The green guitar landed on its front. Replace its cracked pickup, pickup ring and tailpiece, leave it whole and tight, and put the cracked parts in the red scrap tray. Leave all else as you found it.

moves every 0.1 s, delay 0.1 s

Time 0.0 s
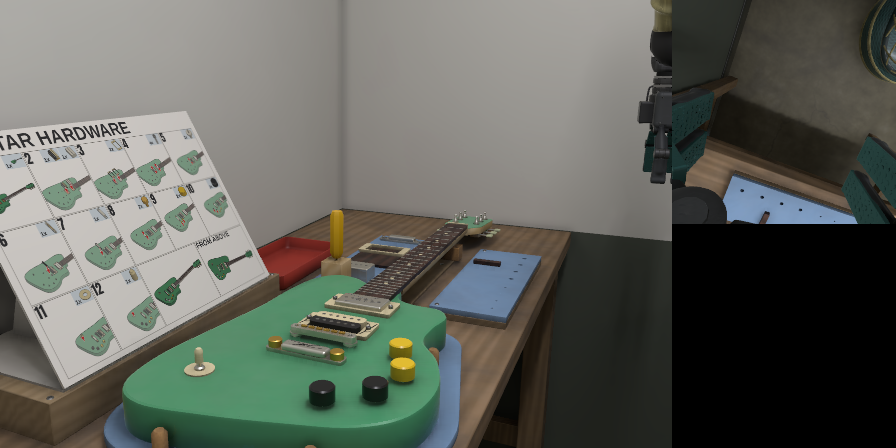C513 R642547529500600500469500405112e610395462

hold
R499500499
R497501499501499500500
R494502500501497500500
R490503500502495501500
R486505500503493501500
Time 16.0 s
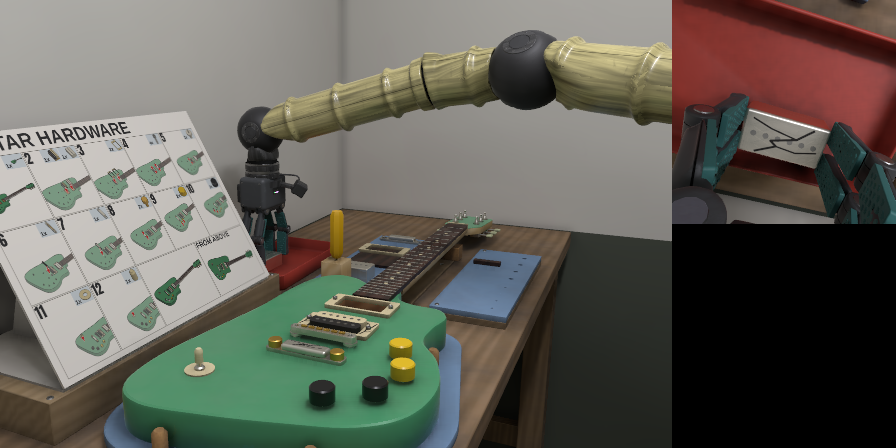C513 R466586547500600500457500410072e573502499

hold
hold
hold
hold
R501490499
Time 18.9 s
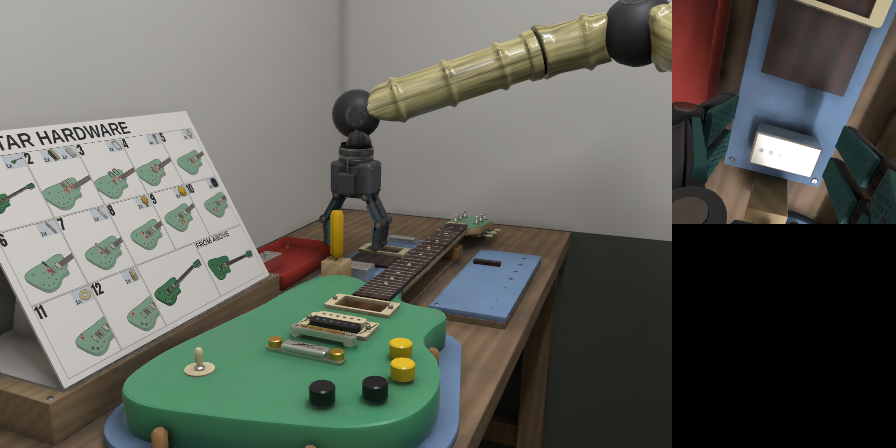C513 R510580540499600500591501458084e624486526

R507516495
R504511498
R502506499
R500501500
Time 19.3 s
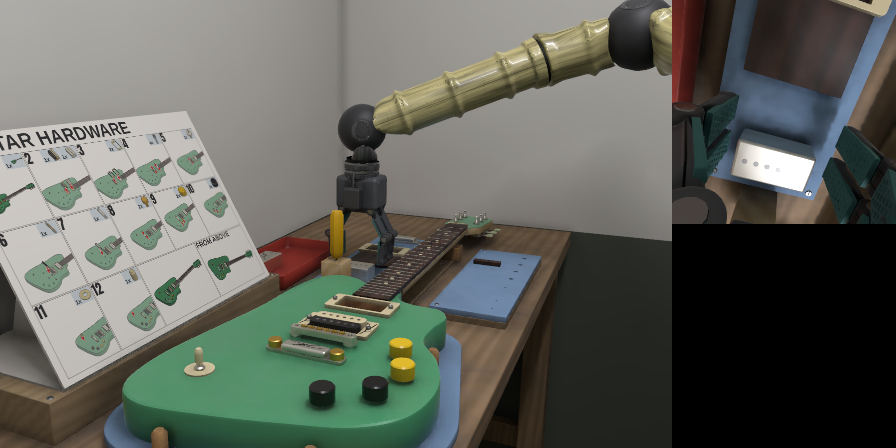C513 R512585539499600500591500458084e625488526

hold
hold
R500500499500500500481
hold
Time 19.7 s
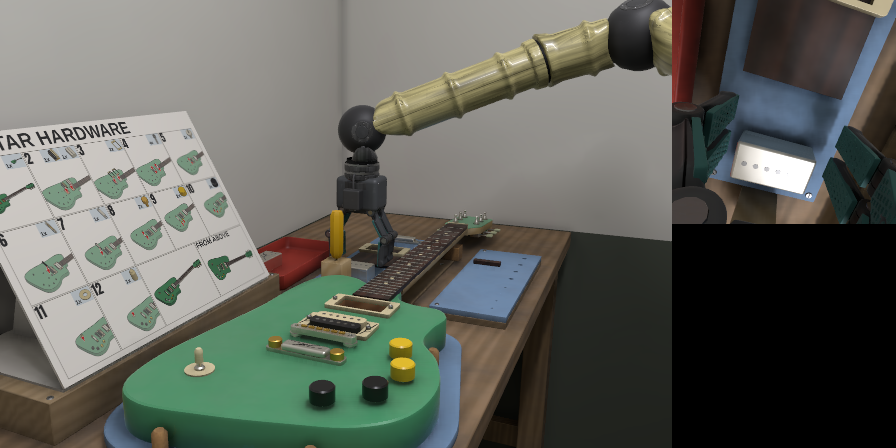C513 R512585539499600500591501458082e625488526

R500499499
hold
R500499499500500500491
R499498499
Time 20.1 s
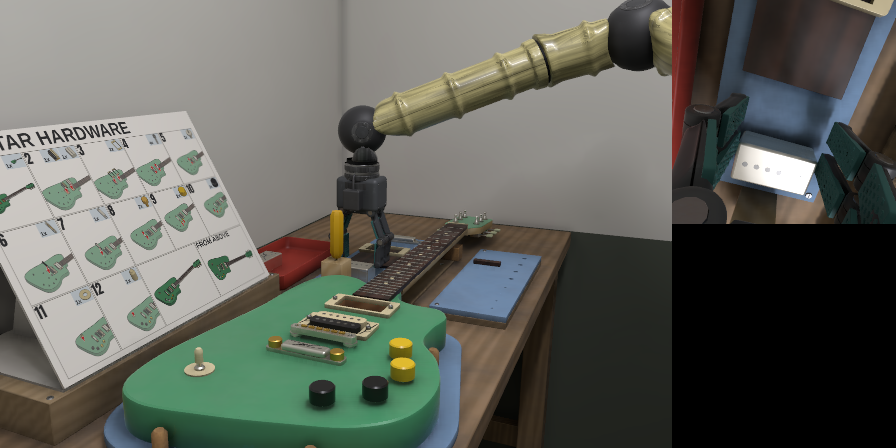C513 R512585539499600500591500458069e625488526

R499496500
hold
hold
hold
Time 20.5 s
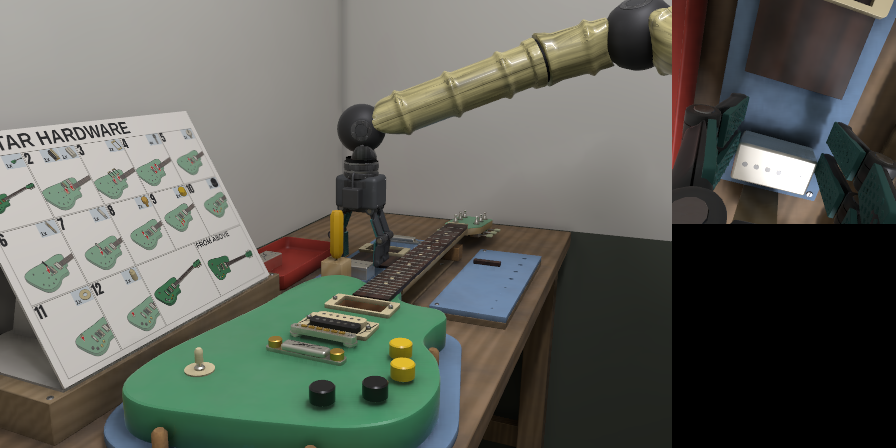C513 R512585539500600500591500458069e625487526

hold
hold
hold
R500498499
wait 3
R500489498
R501477498e506493500
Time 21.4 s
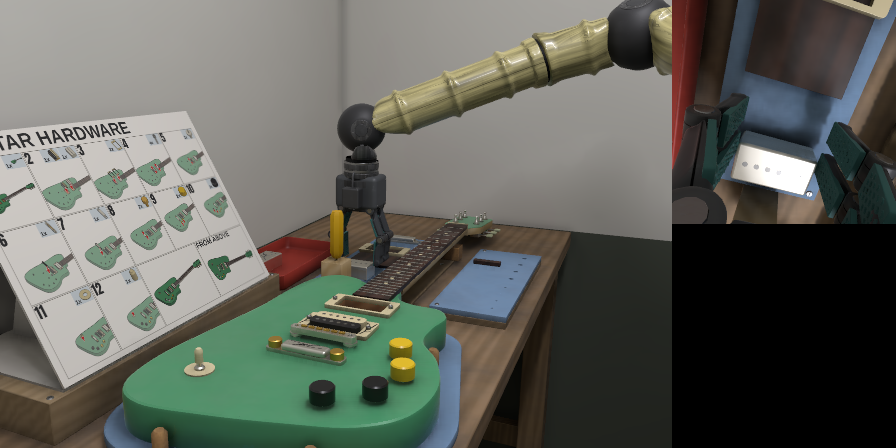C513 R512583539499600500591500458069e625487526

R502460498e509489500
R502449498e510486499
R501443499e508482497
R500444499e506481496
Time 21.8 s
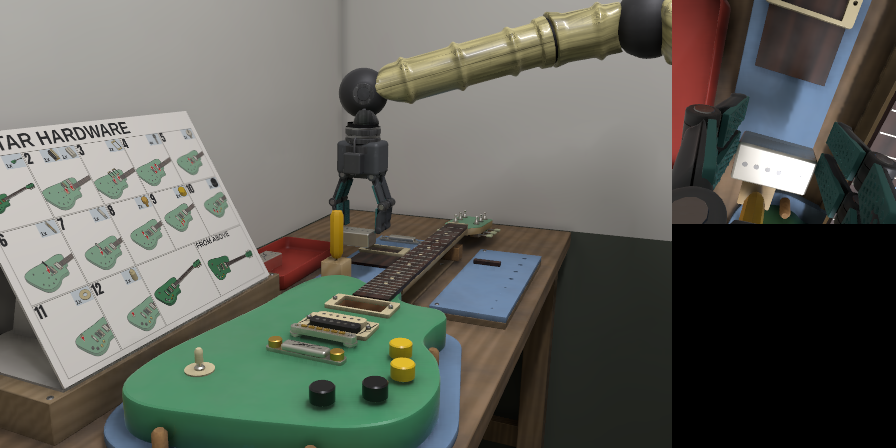C513 R513563539499600500591501458069e630481526

R500449492e505482496
R500459483e504485496
R499474467e502487496
R497487452e499487495
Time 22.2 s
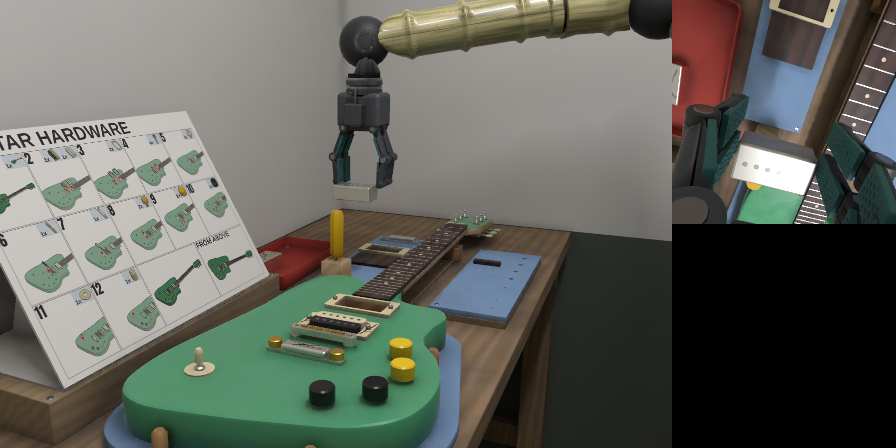C513 R513546531499600500591501458069e632474524

R497496443e497491496
R499501441
R502505442
R503509442e494494496
